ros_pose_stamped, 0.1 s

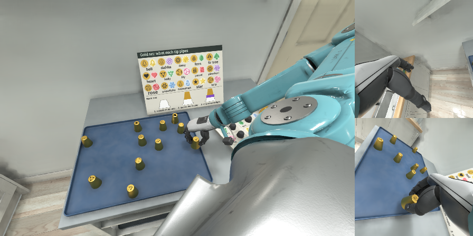R 274 -396 894, 0 0 -100, 96 28 0, 23, tips 15 27 124, 22 65 126, 4 65 126. L 520 226 1426, 0 0 -100, -100 0 0, 96, tips 15 12 123, 21 -106 124, 4 -106 125. Base. Head -52 46. Camera 104 -63 1405, 43 -55 -72, -79 -62 0
right_pose: {position: {x: 0.2737, y: -0.3955, z: 0.8945}, orientation: {x: 0.600, y: 0.800, z: -0.002, w: 0.000}}
right_gripper: {position: 0.0231}
right_thumb: {thumb_x: 0.0154, thumb_y: 0.0269, thumb_z: 0.1245}
right_index: {index_x: 0.0217, index_y: 0.0647, index_z: 0.1259}
right_middle: {middle_x: 0.0044, middle_y: 0.0653, middle_z: 0.1256}
left_pose: {position: {x: 0.5205, y: 0.2258, z: 1.4264}, orientation: {x: 0.707, y: -0.707, z: -0.001, w: 0.001}}
left_gripper: {position: 0.0960}
left_thumb: {thumb_x: 0.0152, thumb_y: 0.0120, thumb_z: 0.1231}
left_index: {index_x: 0.0212, index_y: -0.1057, index_z: 0.1242}
left_middle: {middle_x: 0.0041, middle_y: -0.1062, middle_z: 0.1253}
base: {forward: 0.0000, left: 0.0000, turn_left: 0.000}
head: {pan: -0.907, tilt: 0.803}

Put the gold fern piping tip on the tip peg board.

right_pose: {position: {x: 0.2651, y: -0.4187, z: 0.8965}, orientation: {x: 0.661, y: 0.750, z: -0.002, w: 0.000}}
right_gripper: {position: 0.0083}
right_thumb: {thumb_x: 0.0175, thumb_y: 0.0400, thumb_z: 0.1214}
right_index: {index_x: 0.0210, index_y: 0.0561, index_z: 0.1236}
right_middle: {middle_x: 0.0038, middle_y: 0.0615, middle_z: 0.1244}
